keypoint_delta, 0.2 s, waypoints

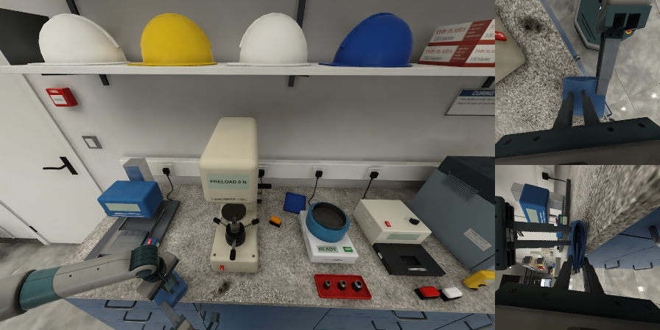R -305 792 211, -79 24 57, 20 97 -13, 23. L -293 766 269, 4 99 9, -40 10 -91, 19. Camera 1658, 0 56 83, 100 0 0

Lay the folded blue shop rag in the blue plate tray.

R500500500501505499500496500 L500501500500500500500500500
